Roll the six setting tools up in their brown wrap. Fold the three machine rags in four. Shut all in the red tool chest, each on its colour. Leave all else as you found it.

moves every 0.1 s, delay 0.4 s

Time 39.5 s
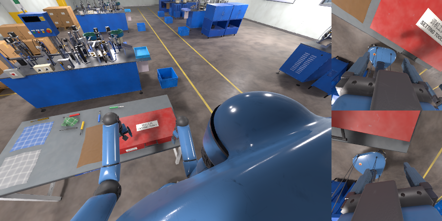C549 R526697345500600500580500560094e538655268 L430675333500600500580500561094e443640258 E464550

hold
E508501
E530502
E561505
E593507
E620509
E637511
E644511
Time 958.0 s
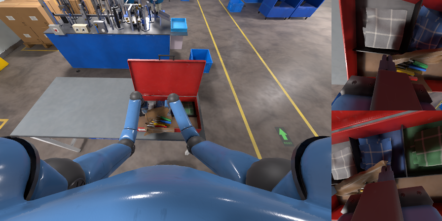C558 R509697380493594534600507501003e541641286 L459696370510598514599490497004e450644282 E500558

R500492488 L498496494505500500500
R500492488502499501500 L499496493505500500500
R500493488502499501500 L499495491506500500500
R500494487502500500500 L499495490506500500500
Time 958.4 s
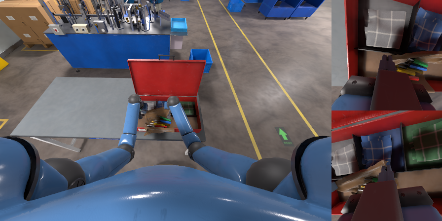C558 R509693375493592538600507501003e542644279 L458695368510597522599490497004e449646276 E500558

R500495487502500500500 L499496490506500500500
R499496486502500501500 L498497490505500500500
R499497486502500501500 L498498490504500501500
R500500486 L498499489504500501500
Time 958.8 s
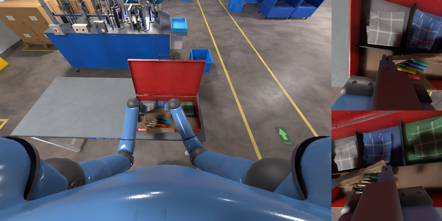C558 R509690369492591541600508502003e544647273 L457693365510595530599490496004e449649269 E500558

R500501486 L499500489504500500500
R499500485 L499501489503500500500
R499500485 L499501489502500500500
R500501485 L499501488502500500500
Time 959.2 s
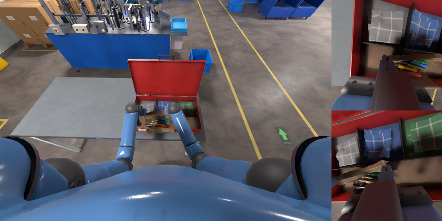C558 R508688363491590544600509502003e546649267 L457692360510592537599491495004e449651260 E500558

R501502485499500500500 L499502488
R501502485498500500500 L499503488
R501504485495500500500 L500504488497500501500
R500506486493500500500 L500506488494500501500
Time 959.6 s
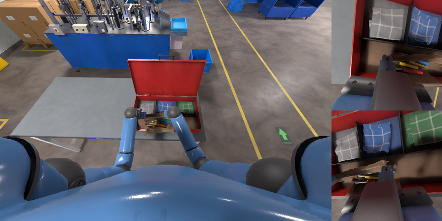C558 R508689356491590544600509502003e548650261 L456692355510591541599491495004e448652253 E500558

R500508488494500500500 L500506490493499501500
R500508489494500500500 L500506491494499501500
R500507491495500500500 L500505493495500501500
R500504494497500500500 L500503495
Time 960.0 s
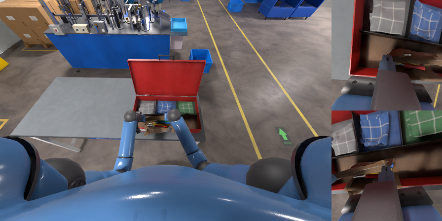C558 R508690350491592539600509502003e550651258 L456694350510592539600492495004e448652248 E500558

R500502496 L500501497498500500500
hold
hold
L500500500
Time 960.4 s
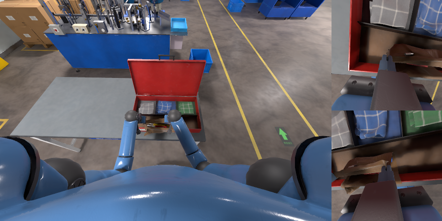C558 R508694345491594532600509501003e550651257 L456696346508595531600492496004e448652248 E500558

hold
hold
hold
hold
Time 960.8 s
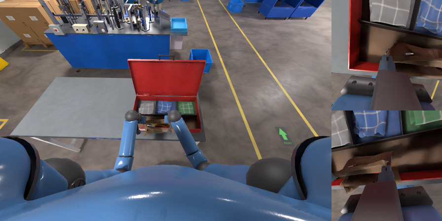C558 R508694345492595531600509501003e550651257 L456697346509595530600492497004e448652249 E500558

hold
hold
hold
hold
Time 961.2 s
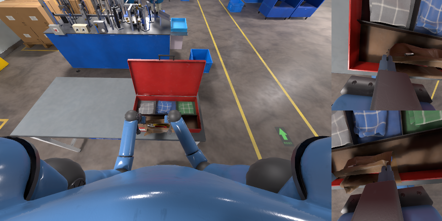C558 R508694345492595531600509501003e550651257 L456697346509595530600492497004e448652249 E500558

hold
hold
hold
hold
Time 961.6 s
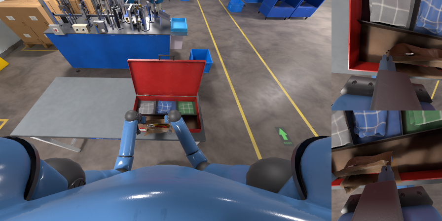C558 R508694345492595531600509501003e550651257 L456697346509595530600492497004e448652248 E500558

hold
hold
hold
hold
